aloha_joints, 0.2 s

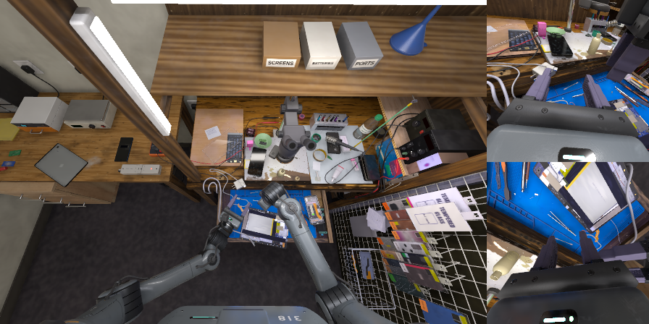R joints -7 4 -21 95 -19 -86 -4, 346 -110 150, 0 0 -100, -71 71 0, 44. L joints -3 19 -69 73 38 12 -154, 351 7 141, 84 -49 -26, -50 -86 0, 62. Torso joints 627. Base. Camera 215 0 1016, 36 0 -93, 0 -100 0
[-0.056, 0.336, -1.205, 1.266, 0.665, 0.204, -2.693, 0.66, -0.125, 0.072, -0.362, 1.653, -0.340, -1.507, -0.077, 0.46, 0.627, 0.000, 0.000, 0.000]

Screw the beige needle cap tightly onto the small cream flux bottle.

[-0.052, 0.341, -1.203, 1.268, 0.662, 0.203, -2.691, 0.66, -0.118, 0.069, -0.366, 1.647, -0.339, -1.506, -0.076, 0.46, 0.627, -0.010, -0.008, 0.000]
